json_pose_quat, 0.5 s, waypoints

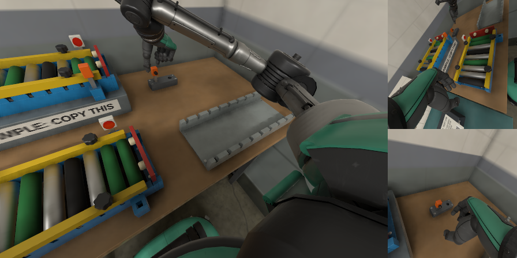R 597 -189 1013, 25 15 -96, 58 -82 3, 26, tips 15 18 124, 15 75 125, 6 44 74, -10 40 66, -21 39 60. L 317 388 1065, 0 0 -100, -71 71 0, 24, tips 15 -27 124, 21 -66 125, 4 -66 125, -13 -67 122, -28 -69 110. Base. Head -32 42. Camera 145 -44 1245, 50 -39 -77, -52 -85 9
{"right": {"position": [0.597, -0.189, 1.013], "rotation": [0.033, -0.942, -0.301, -0.145], "gripper": 0.026, "thumb": [0.015, 0.018, 0.124], "index": [0.015, 0.075, 0.125], "middle": [0.006, 0.044, 0.074], "ring": [-0.010, 0.040, 0.066], "little": [-0.021, 0.039, 0.060]}, "left": {"position": [0.317, 0.388, 1.065], "rotation": [0.001, 0.383, -0.924, 0.001], "gripper": 0.024, "thumb": [0.015, -0.027, 0.124], "index": [0.021, -0.066, 0.125], "middle": [0.004, -0.066, 0.125], "ring": [-0.013, -0.067, 0.122], "little": [-0.028, -0.069, 0.110]}, "base": [0.000, 0.000, 0.000], "head": [-0.559, 0.733]}

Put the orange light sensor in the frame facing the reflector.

{"right": {"position": [0.677, -0.222, 0.990], "rotation": [0.007, -0.978, -0.028, -0.208], "ring": [-0.010, 0.041, 0.066], "little": [-0.021, 0.039, 0.059]}, "left": {"index": [0.021, -0.067, 0.126]}}
